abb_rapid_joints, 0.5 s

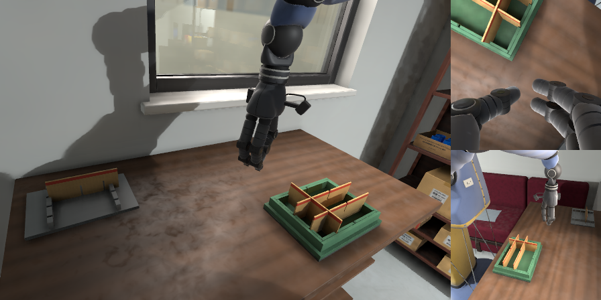R joints 121 32 -113 122 -70 20 66, 631 -96 165, -1 2 -100, -38 92 3, 16, tips 0 -20 176, 15 18 178, -15 18 178. Torso joints 630. Camera 264 282 447, 70 -54 -46, -56 -82 11
MoveAbsJ [120.7,31.5,-112.7,121.6,-70.3,19.6,65.8], vmax, fine, tool0;
g_MoveTo 15.5;
Set_thumb [0.0,-19.7,176.5];
Set_index [15.2,18.5,177.8];
Set_middle [-15.2,18.1,177.8];
Set_torso [630.1];

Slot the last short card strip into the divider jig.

MoveAbsJ [119.5,21.1,-112.1,110.2,-69.1,22.4,51.7], vmax, fine, tool0;
g_MoveTo 15.6;
Set_thumb [0.0,-20.2,176.4];
Set_middle [-15.2,18.7,177.8];
